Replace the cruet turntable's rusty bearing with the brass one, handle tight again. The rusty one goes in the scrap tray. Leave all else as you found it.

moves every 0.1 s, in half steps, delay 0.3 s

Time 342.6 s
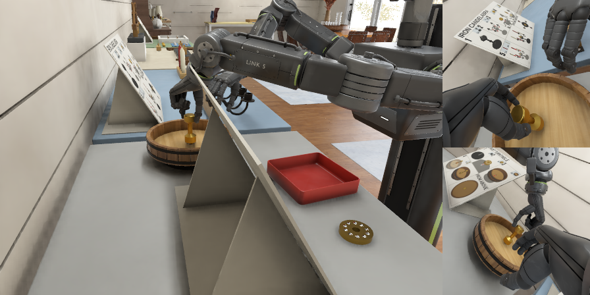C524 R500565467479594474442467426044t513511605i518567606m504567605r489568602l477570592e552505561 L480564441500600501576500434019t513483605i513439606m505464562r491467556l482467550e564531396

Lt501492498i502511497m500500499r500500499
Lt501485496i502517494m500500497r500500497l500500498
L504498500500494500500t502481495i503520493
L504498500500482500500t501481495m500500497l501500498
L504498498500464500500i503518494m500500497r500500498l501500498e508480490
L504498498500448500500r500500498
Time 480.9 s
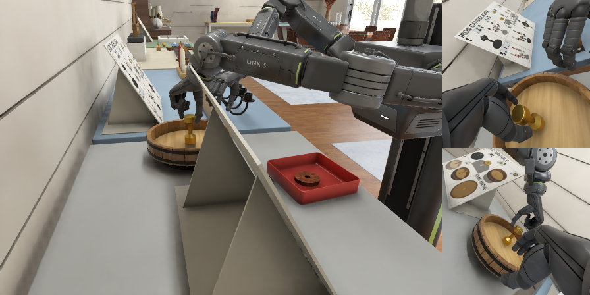C524 R500564468479594473442466426040t513513605i518565605m504565605r490565602l477568592e554497556 L479564441499600501576501435028t513489605i512433606m506463562r491466555l482468550e564529396

L502498500500432500500
L504498498500422500500
L504498498500414500500
L504496498500410502500e498456536
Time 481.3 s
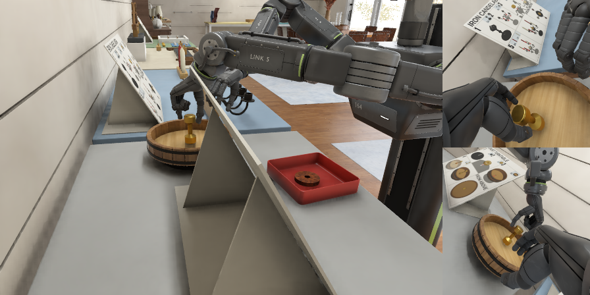C524 R500565468479594473442466426040t513513605i518565605m504565605r490565602l477568592e554497556 L479564441500600501590500457028t513489605i512433606m506463562r491466555l482468550e566525395

L504496498500412502500
L504496500500416502500
L504498500500424502500
L502498500500436500500e486488556
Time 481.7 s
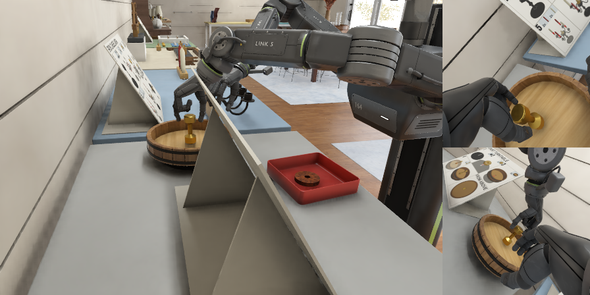C524 R500564468479594473442466426040t513513605i518565605m504565605r490565602l477568592e554497556 L480564441500600500600500505028t513489605i512433606m506463562r491466555l482468550e566518399

L502498500500452500500
hold
L504500500500486500500
hold
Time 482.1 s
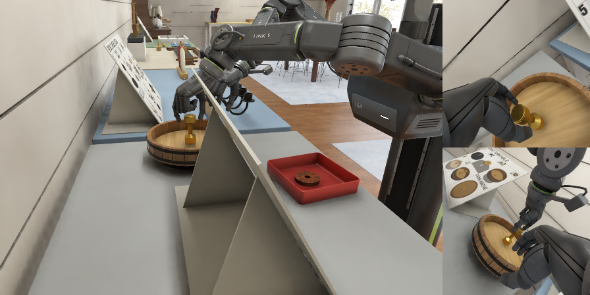C524 R500564468479594473442466426040t513513605i518565605m504565605r490565602l477568592e554497556 L479564441499600501591500542028t513489605i512433606m506463562r491466555l482468550e564515407

hold
hold
Lt500498500i500503500
L502498500t500495500i500505500
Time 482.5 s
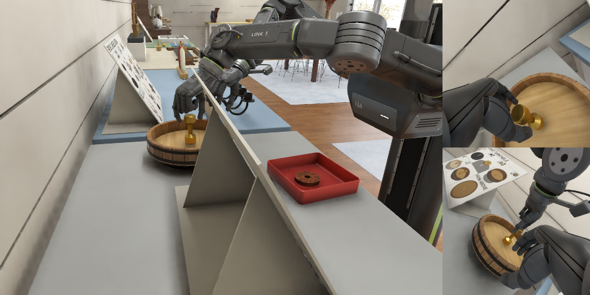C524 R500564468479594473442466426040t513513605i518565605m504565605r490565602l477568592e554497556 L479564441499600501588500547028t513489605i512433606m506463562r491466555l482468550e564515408

Li500505500
Lt500495500i501506500
Lt500495500i500506500
Lt500495500i500506500
Lt500495500i500506500
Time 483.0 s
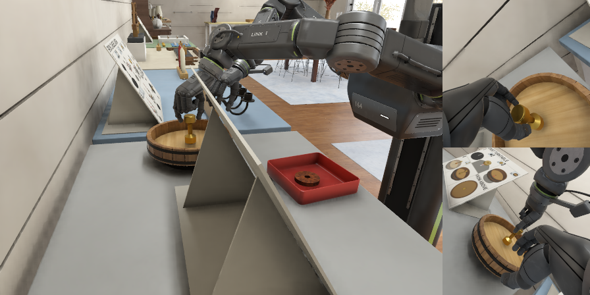C524 R500564468479594473442466426040t513513605i518565605m504565605r490565602l477568592e554497556 L479564441499600500588500547021t513484605i512438606m506463562r491466555l482468550e564515409

Lt500497499i501504499
Lt500491498i501511497m500500499r500500499l500499499
Lt501484495i502517494m500500497r500500497l501500498
L504498500500502500500t502481495i503519494l501499498
L504498500500514500500t501481495i503519494m500500497l501499498
L504498500500528500500m500500497r500500498l501500498
L504498498500546500500r500500498l500500498
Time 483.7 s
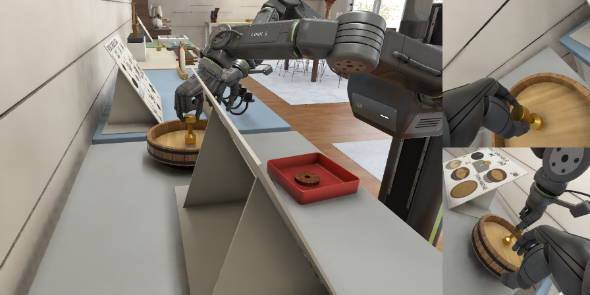C524 R500565468479594473442466426040t513513605i518565605m504565605r490565602l477568592e554497556 L479564441499600500588500547014t513480604i512443605m506463560r491466553l482467548e564515409

L504498498500562500500t501485496i503517495m500500497r500500498l500500498
L504498498500574502500t500483495i503518494r500500498l500500498
L502498498500584502500t500482495i503520494m500500498r500500498e510528450
L502498498500588502500m500500498r500499498l500499498
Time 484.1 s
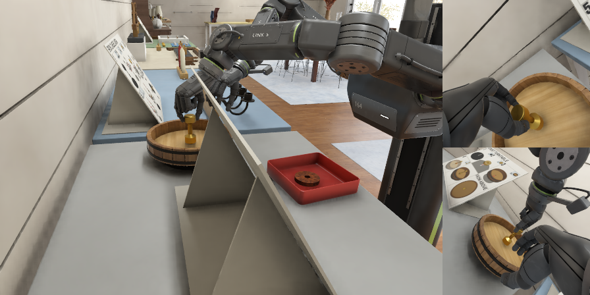C524 R500564468479594473442466426040t513513605i518565605m504565605r490565602l477568592e554497556 L479564441500600500595500532014t513479605i512443605m506463557r492466551l482467546e565516403

L504498498500590502500r500499498
L502498496502586502500
L502498496502582500500
L502498496502570500500
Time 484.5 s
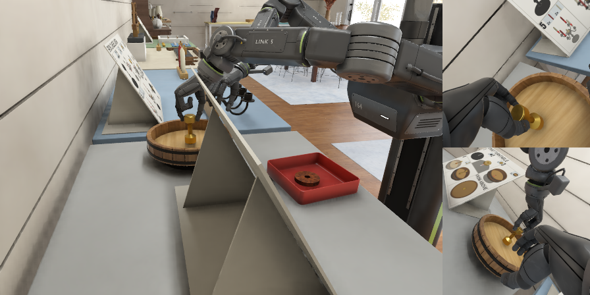C524 R500564468479594473442466426040t513513605i518565605m504565605r490565602l477568592e554497556 L480564441500600500598500480014t514479605i512443606m506463554r492465548l482466543e566521396

L502498496502558502500
L502498498500538502500
hold
L502498498500508500500
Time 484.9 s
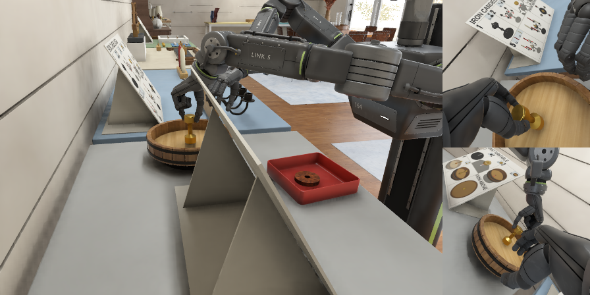C524 R500564468479594473442466426040t513513605i518565605m504565605r490565602l477568592e554497556 L480564441500600500583500445014t514480605i512443606m506463553r492465548l482466543e565528395

hold
Lt498482494m500499499r500499499l500499500
hold
Lt498490498i502511497
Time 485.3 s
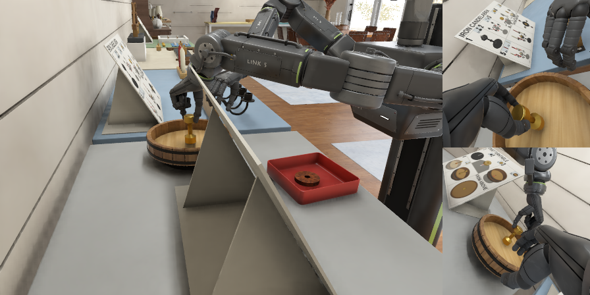C524 R500564468479594473442466426040t513513605i518565605m504565605r490565602l477568592e554497556 L480564441499600501576501435014t515480605i512443606m506463553r492465548l482466543e564529396

Lt500499500i500501500m500501501r500501501l500501500
Lt500501500i500499500
Lt500501500i500499500
L504500498t500502500i500498500
Lt500502500i500498500
Lt499507500i500492500m500500503r500500502l501501502
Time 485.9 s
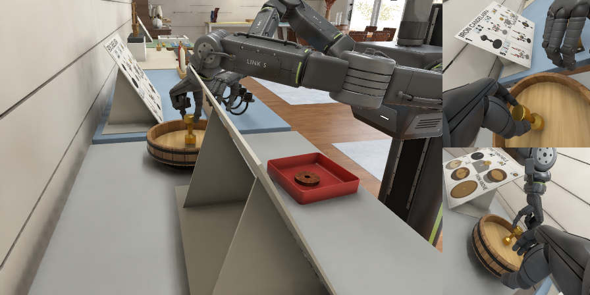C524 R500564468479594473442466426040t513513605i518565605m504565605r490565602l477568592e554497556 L480564441500600501576501435017t515482605i512441606m506463553r492465548l482466543e564529396

Li500492500m500500505r500501503l501501504
Lt498505500m500501506
Lm499500505r500499504
Lm499500504r500499503l500500501
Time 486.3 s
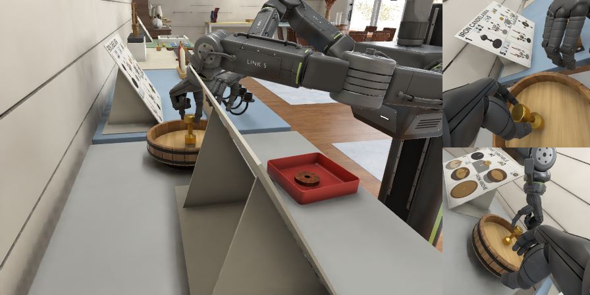C524 R500564468479594473442466426040t513513605i518565605m504565605r490565602l477568592e554497556 L480564441500600501576501435026t514487605i512434606m506463556r492466550l482467545e564529396

Lr500500504l500500501
Lm500500501l500500501
L502498500l500500501
L502498500500494500500l500500501
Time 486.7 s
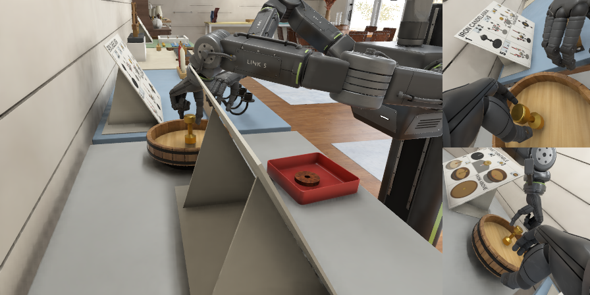C524 R500564468479594473442466426040t513513605i518565605m504565605r490565602l477568592e554497556 L480564441500600501576501435029t513489605i512432606m505464562r492466555l482467548e564529396

L502498500500480500500l500500501e504486496
L502498500500464500500l500500502
L504498500500446500500
L504498500500432500500
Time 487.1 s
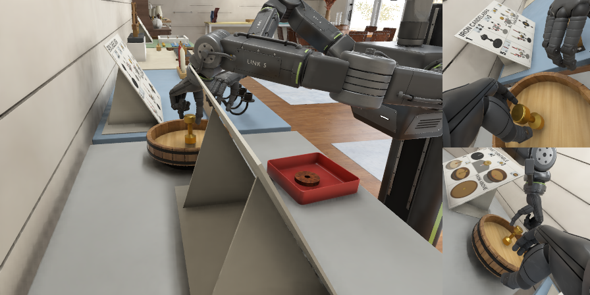C524 R500564468479594473442466426040t513513605i518565605m504565605r490565602l477568592e554497556 L479564441500600501578501437029t513489605i512432606m505464562r492466556l482467549e564529396

L504498500500422500500e508454512
L502498500500414502500
L502498500500410502500
L502496500500412502500
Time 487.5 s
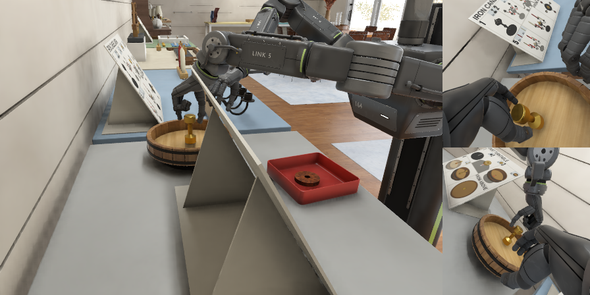C524 R500565467479594473442466426040t513513605i518565605m504565605r490565602l477568592e554497556 L480564441500600500596500473029t513489605i512432606m505464562r492466556l482467550e566523395

L502496500500416502500
L502496500500424502500e488482560
L504498500500436500500
L504498500500452500500
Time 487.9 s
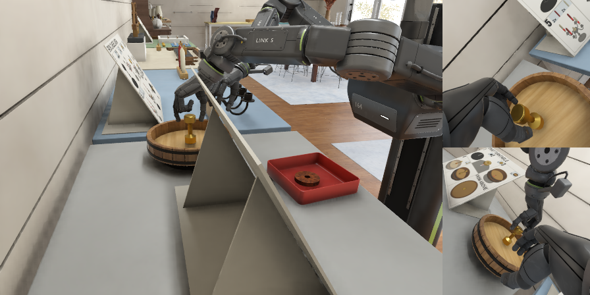C524 R500564468479594473442466426040t513513605i518565605m504565605r490565602l477568592e554497556 L479564441499600500598501522029t513489605i512432606m505464562r492466556l482467550e566516401

L504498500500470500500
hold
hold
hold
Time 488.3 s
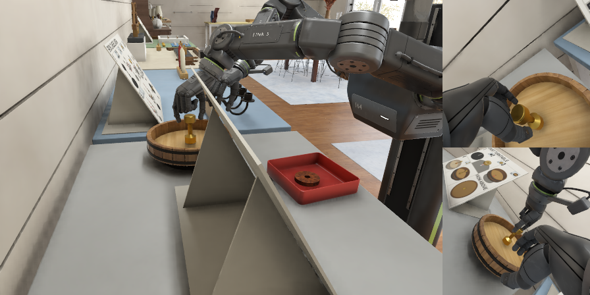C524 R500564468479594473442466426040t513513605i518565605m504565605r490565602l477568592e554497556 L480564441499600501589501545029t513489605i512432606m505464562r492466556l482467550e564515408

hold
Lt500495500i501505500
hold
Lt500495500i500506500
Lt500495500i500507500
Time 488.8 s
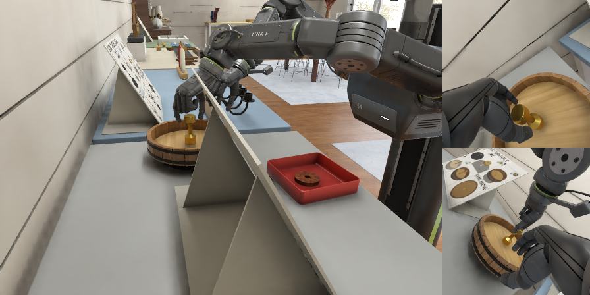C524 R500564468479594473442466426040t513513605i518565605m504565605r490565602l477568592e554497556 L480564441499600500588501547028t513488605i512433606m505464562r492466556l482467550e564515409

Lt500496500i500507500
Lt500495500i500508500
Lt500495499i500503499
Lt500499500i500505499
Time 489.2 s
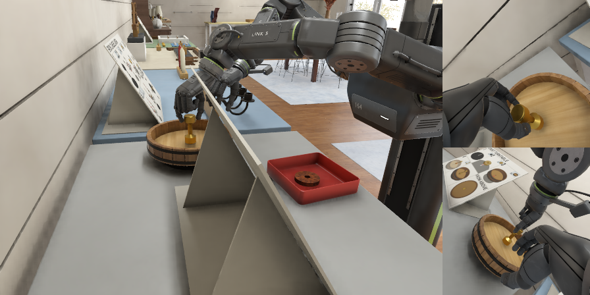C524 R500564468479594473442466426040t513513605i518565605m504565605r490565602l477568592e554497556 L479564441499600500588501547017t513482605i513441606m505464562r492466556l482467550e564515409

Lt500493498i501511497r500500499l500500499
Lt501487497i502518495m500500498r500500497l500500498
Lt501481495i503522493m500500497l501500498
Ll501500498
L504498500500508500500m500500497r500500498l501500498
L504500498500520500500r500500498l500500498
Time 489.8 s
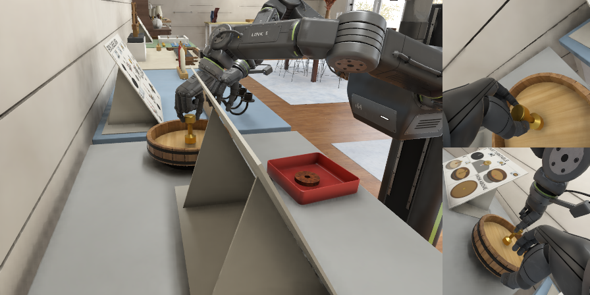C524 R500565468479594473442466426040t513513605i518565605m504565605r490565602l477568592e554497556 L479564441499600500588501547014t513480604i512443606m505463560r492466553l482467548e564515409

L504500498500538500500m500500497r500500498l500500498
L502500500500554500500
L502498500500568500500m500500497r500500498l500500498e510514452
L502498500500580500500
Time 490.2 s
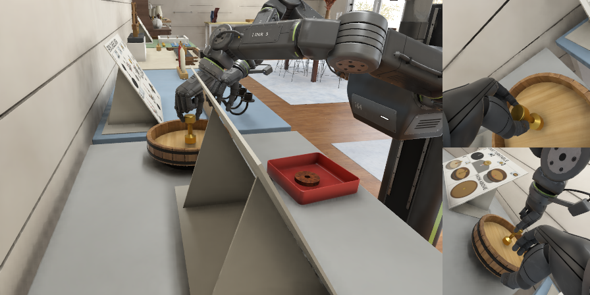C524 R500564468479594473442466426040t513513605i518565605m504565605r490565602l477568592e554497556 L479564441499600500592501539014t513480605i512443606m505463557r492466551l482467546e565515406

L502498500500586502500
L502500500502590502500m500499498r499499498l500499499
L502500498502588502500
L502500498500584502500
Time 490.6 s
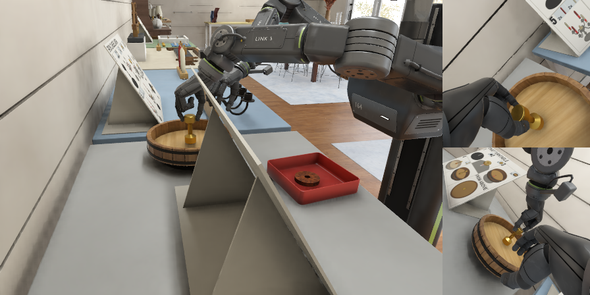C524 R500564467479594473442466426040t513513605i518565605m504565605r490565602l477568592e554497556 L479564441500600500600500498014t513480605i512443606m505463554r492466549l482467544e566518398

L502500498500576502500
L502500498500564500500e488534512
L502502498500548500500
hold
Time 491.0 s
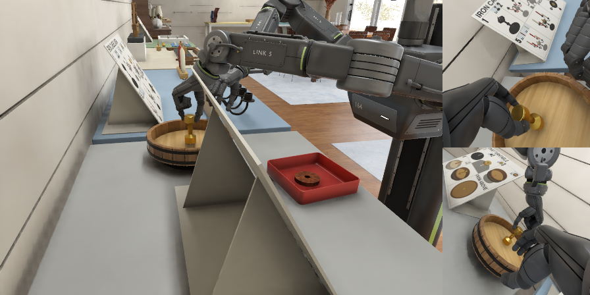C524 R500564468479594473442466426040t513513605i518565605m504565605r490565602l477568592e554497556 L480564441499600500585501448014t513480605i512444606m505462553r491465548l482466544e565526394

L502500498500514502500
hold
hold
hold
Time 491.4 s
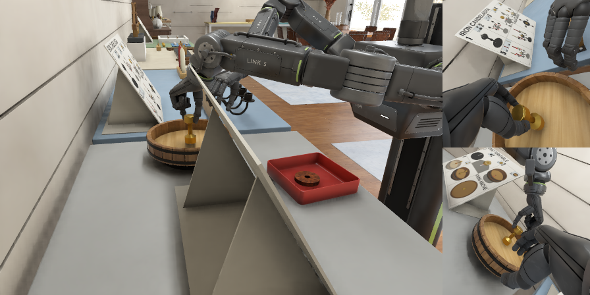C524 R500564468479594473442466426040t513513605i518565605m504565605r490565602l477568592e554497556 L480564441499600500576501434014t514480605i512444606m505462553r491465548l482466544e564528396

Lt499485496i503516495r500499499l500499499
Lt499494499i501506499
Lt500501500i500499500r500501500l500500501
Lt500501500r500501501l500501501
Lt500502500i500499500
L504500500t500502500i500498500
Lt500505500i500494500m500500501
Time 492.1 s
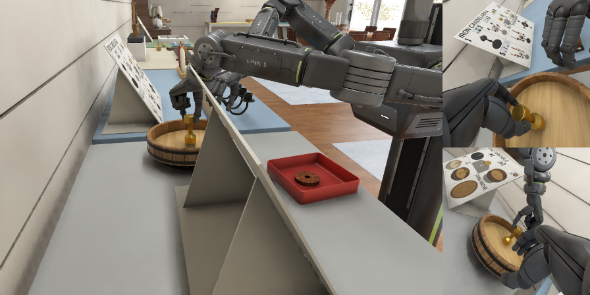C524 R500564468479594473442466426040t513513605i518565605m504565605r490565602l477568592e554497556 L479564441499600500575501434017t514482605i512442606m505462553r491466548l482466544e564529396

Lt499508499i500490499m500501505r500501502l501501502
Lt498505500i500492500m500500505r500500505l501502503
Li500496500m500500505r500500504l501501504
Lt499500500m500500505r500501503
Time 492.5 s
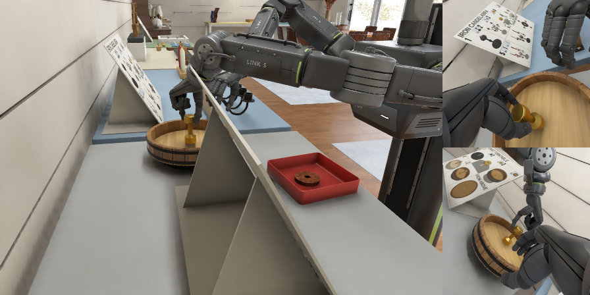C524 R500564468479594473442466426040t513513605i518565605m504565605r490565602l477568592e554497556 L480564441499600500575501434025t514487605i512436606m505463554r491466549l482466544e564529396

Lr500500502l500500502
L504496502500498500500m500500503r500500502
L504496502500486500500l500500501
L504496500500472500500r500500502l500500501
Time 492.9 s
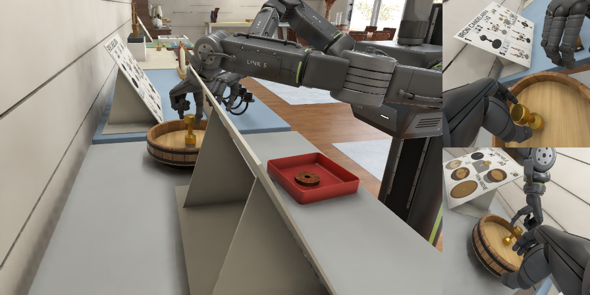C524 R500564468479594473442466426040t513513605i518565605m504565605r490565602l477568592e554497556 L480564441499600500575501434029t513489605i512432606m505463561r492467553l482467548e564529396

L502496500500454500500
L504498498500438500500e510464498
L504498500502426500500
L504498498502416500500
